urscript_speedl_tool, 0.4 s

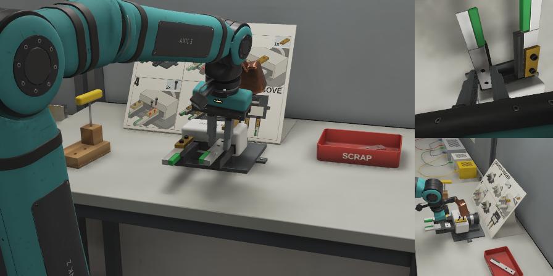R 17 451 1240, -6 98 20, -94 -12 33, 21. Base. Camera 536, -1 34 94, 100 2 0

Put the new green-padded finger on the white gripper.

speedl(in_tool([0.001, 0.003, 0.004, 0.00, 0.00, 0.00]), a=5)
rq_move(255)
set_base([0.000, 0.000, 0.000])
